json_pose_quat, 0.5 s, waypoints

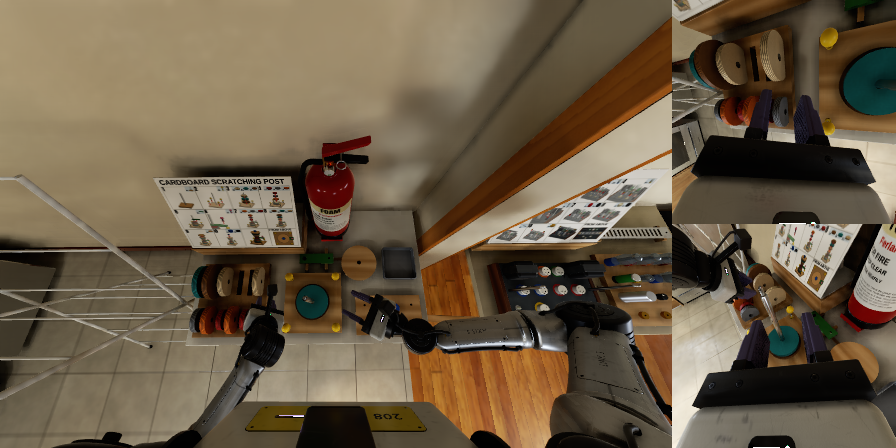R 233 -43 283, 42 86 -28, 90 -44 0, 42. L 230 219 184, 52 29 -80, -22 -86 -45, 30. Base. Head 0 69. Camera 216 0 913, 36 0 -93, 0 -100 0
{"right": {"position": [0.233, -0.043, 0.283], "rotation": [0.318, -0.680, -0.422, -0.509], "gripper": 0.042}, "left": {"position": [0.230, 0.219, 0.184], "rotation": [0.199, -0.934, 0.170, -0.242], "gripper": 0.030}, "base": [0.000, 0.000, 0.000], "head": [0.001, 1.201]}

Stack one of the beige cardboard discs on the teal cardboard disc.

{"right": {"position": [0.233, -0.043, 0.282]}, "left": {"position": [0.273, 0.267, 0.173], "rotation": [0.036, -0.992, 0.028, -0.121]}}
